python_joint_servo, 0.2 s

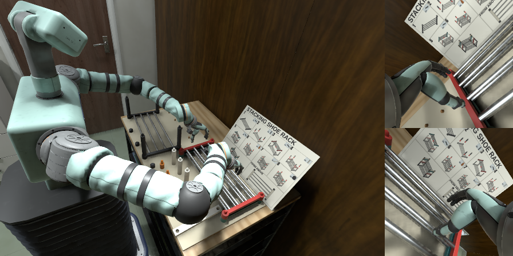R joints 70 65 -78 94 67 -58 77, 579 -272 114, 0 0 -100, 100 0 0, 68, tips 12 -2 104, 20 80 105, 5 79 105. L joints 78 24 -75 78 65 -84 101, 579 -8 113, 0 0 -100, -100 0 0, 68, tips 13 1 104, 20 -80 106, 5 -80 105. Torso joints 280. Base. Camera 125 -679 783, 42 68 -60, 88 -47 7
right.servo_j([1.217, 1.132, -1.353, 1.649, 1.166, -1.015, 1.346])
right.gripper.move(0.068)
right.move_thumb(0.012, -0.002, 0.104)
right.move_index(0.020, 0.080, 0.105)
right.move_middle(0.005, 0.079, 0.105)
left.servo_j([1.355, 0.423, -1.301, 1.356, 1.126, -1.471, 1.765])
left.gripper.move(0.068)
left.move_thumb(0.013, 0.001, 0.104)
left.move_index(0.020, -0.080, 0.106)
left.move_middle(0.005, -0.080, 0.105)
torso.move(0.280)
base.move(0.000, 0.000, 0.000)

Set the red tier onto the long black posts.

right.servo_j([1.222, 1.127, -1.354, 1.653, 1.165, -1.029, 1.357])
right.move_index(0.020, 0.079, 0.105)
left.servo_j([1.351, 0.434, -1.299, 1.368, 1.125, -1.467, 1.764])
left.move_middle(0.005, -0.079, 0.105)
base.move(0.000, -0.038, -0.002)
